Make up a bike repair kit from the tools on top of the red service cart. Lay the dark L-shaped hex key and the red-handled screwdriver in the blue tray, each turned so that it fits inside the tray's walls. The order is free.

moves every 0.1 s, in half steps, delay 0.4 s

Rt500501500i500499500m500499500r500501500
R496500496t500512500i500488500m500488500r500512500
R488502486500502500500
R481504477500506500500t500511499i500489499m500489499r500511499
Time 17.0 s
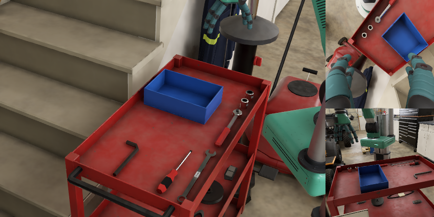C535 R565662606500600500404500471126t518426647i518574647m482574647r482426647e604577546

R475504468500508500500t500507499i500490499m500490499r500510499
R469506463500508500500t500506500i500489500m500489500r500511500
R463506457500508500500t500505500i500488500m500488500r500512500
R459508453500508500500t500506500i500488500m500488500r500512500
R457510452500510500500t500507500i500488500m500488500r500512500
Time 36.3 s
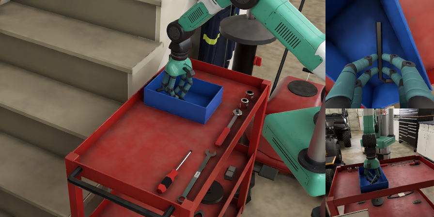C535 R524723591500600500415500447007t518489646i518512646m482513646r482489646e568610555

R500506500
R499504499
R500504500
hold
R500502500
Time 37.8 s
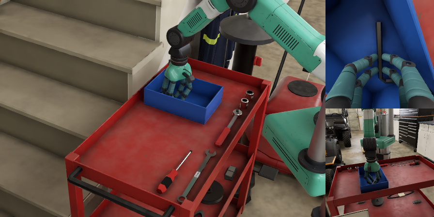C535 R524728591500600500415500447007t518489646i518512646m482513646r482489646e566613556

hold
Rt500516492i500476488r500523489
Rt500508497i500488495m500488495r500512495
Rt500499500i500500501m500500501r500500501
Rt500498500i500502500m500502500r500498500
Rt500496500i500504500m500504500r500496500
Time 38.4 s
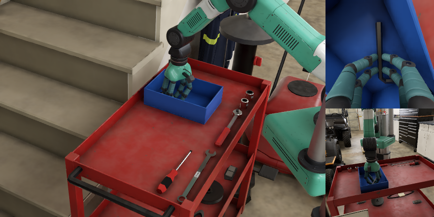C535 R524728591500600500415500447007t518489646i518512646m482513646r482489646e566613556

Rt500495499i500505499m500505499r500493499
Rt500495500i500505500m500505500r500493500
Ri500503500r500493500
Ri500501500m500501500r500497500
hold
Rr500501500
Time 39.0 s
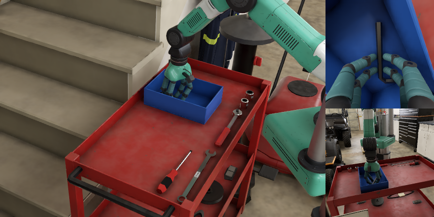C535 R524728591500600500415500447016t518485646i518516646m482516646r482486646e566613556

hold
hold
R500498500
R500492500
R500484500
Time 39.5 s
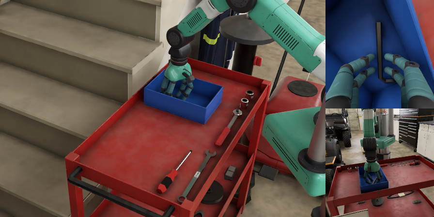C535 R524728591500600500415500447021t518481646i518519646m482519646r482480646e566613556

R500478500
R500470500
R500462500
R500454500
R500446500
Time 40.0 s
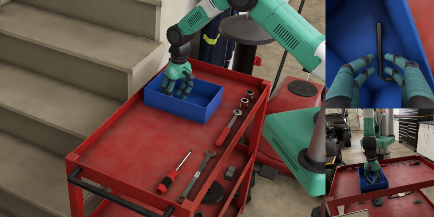C535 R524726591500600500415500447021t518481646i518519646m482519646r482481646e567612556

R500444500
R500444500
R500460500
R500482500
hold
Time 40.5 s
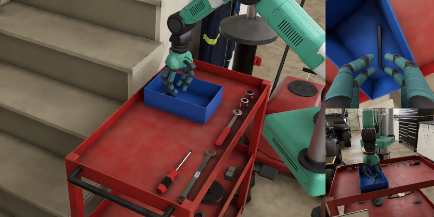C535 R524716591500600500415500447021t518481646i518519646m482519646r482481646e570606554

hold
hold
R500490497t500492500i500508500m500508500r500492500
R498480493t500483500i500516500m500516500r500484500
R499472483t500485500
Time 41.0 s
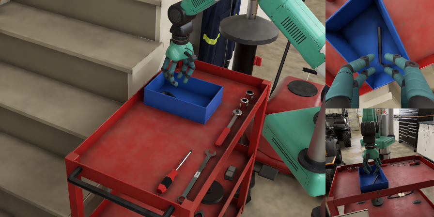C535 R524708591500600500415500447021t518481646i518519646m482519646r482481646e572602552

R498472473500504500500
R496474463500510500500
R496478455500514500500i500502500m500502500
R494480445500516500500
R492482438500520500500
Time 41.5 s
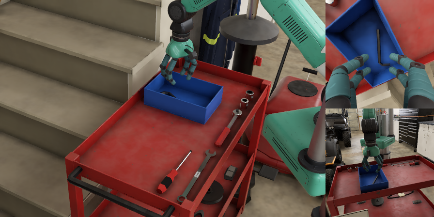C535 R524704589500600500415500447050t518466647i518532646m482532646r482467646e573599550

R490484431500522500500
R490486425500524500500
R490488420500524500500
R491488415499524499500
R491492413497526500500
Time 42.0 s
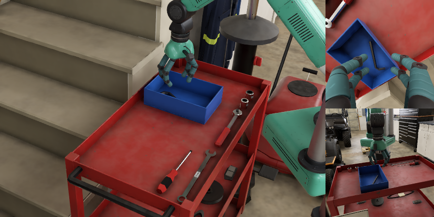C535 R522698575500600500408500460054t518465647i518535646m482535646r482465646e574593542

R491494413499528501500
R491498410500528500500
R491500407500528500500
R491504404499528499500
R490506406497528500500
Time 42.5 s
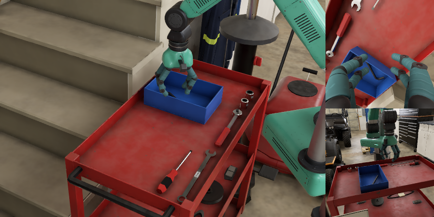C535 R520696554500600500402500482054t518465647i518535646m482535646r482465646e574587530

R491508407499528501500
R493510408500528500500
R493512408500528500500
R488516413500528500500
R490520414499528501500
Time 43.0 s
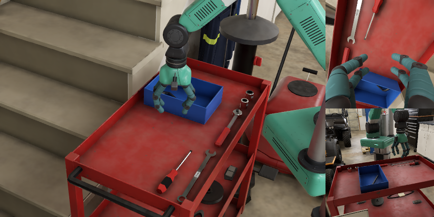C535 R518696530500600500400500507054t518465647i518535646m482535646r482465646e573584517

R490524417497526500500
R492526421499524499500
R490528428500524500500
R492530438499520501500
R494534445499516501500
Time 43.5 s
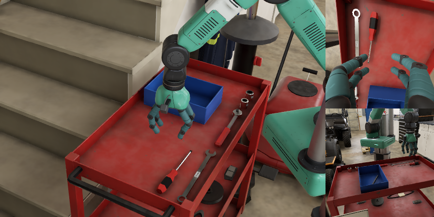C535 R516700507500600500405500532054t518465647i518535646m482535646r482465646e570584505

R491536451
R491536456500504500500
R495536468
R498536476
R498532485
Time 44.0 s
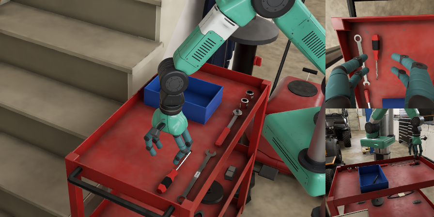C535 R514708490500600500412500548054t518465647i518535646m482535646r482465646e565589496

R498526490
R498514496
R500506500
hold
R500500500
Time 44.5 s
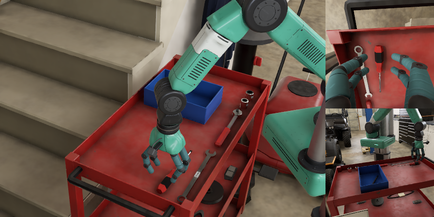C535 R512717483500600500413500549054t518465647i518535646m482535646r482465646e560595490

hold
R500502500
R501506501
R501510501
R501512501
R501512501
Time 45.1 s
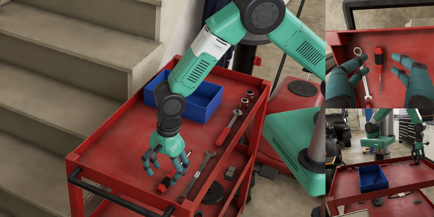C535 R512718482500600500413500549054t518465647i518535646m482535646r482465646e559597490

R501512499
R500512497
R499512499
R500512500
R500512500
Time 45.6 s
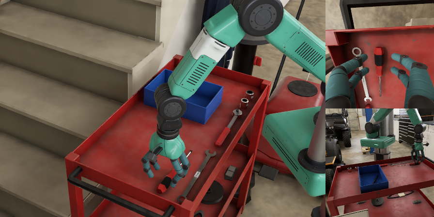C535 R513721483500600500413500549054t518465647i518535646m482535646r482465646e558598490

R500512500
R500512500
R501512501
R501512501
R501512501
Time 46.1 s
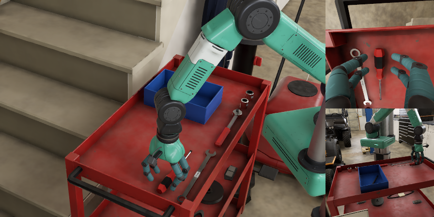C535 R513724482500600500413500549054t518465647i518535646m482535646r482465646e556600489

R500510500
R500508500
R500506500
R500506500
hold
